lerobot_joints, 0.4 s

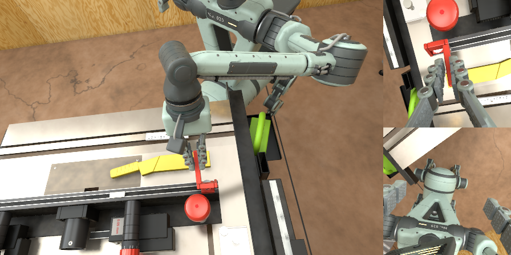R joints 154 9 -106 62 -31 115 -123, 407 -4 380, 0 0 -100, 0 -100 0, 116. L joints 131 41 -105 75 -79 107 74, 606 313 221, 18 19 -97, 70 -71 0, 10. Torso joints 226. Camera 728 490 723, -31 -42 -86, -66 74 -12
{"right_j1.pos": 153.8, "right_j2.pos": 9.3, "right_j3.pos": -106.4, "right_j4.pos": 62.3, "right_j5.pos": -30.8, "right_j6.pos": 115.1, "right_j7.pos": -122.5, "right_grip.pos": 100, "left_j1.pos": 130.8, "left_j2.pos": 41.2, "left_j3.pos": -104.6, "left_j4.pos": 74.8, "left_j5.pos": -79.4, "left_j6.pos": 107.0, "left_j7.pos": 74.1, "left_grip.pos": 8, "t1.pos": 226.5}

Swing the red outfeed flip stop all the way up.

{"right_j1.pos": 153.8, "right_j2.pos": 9.4, "right_j3.pos": -106.4, "right_j4.pos": 62.6, "right_j5.pos": -30.8, "right_j6.pos": 114.9, "right_j7.pos": -122.5, "right_grip.pos": 100, "left_j1.pos": 136.5, "left_j2.pos": 38.6, "left_j3.pos": -110.4, "left_j4.pos": 71.4, "left_j5.pos": -74.6, "left_j6.pos": 107.0, "left_j7.pos": 71.8, "left_grip.pos": 30, "t1.pos": 227.5}
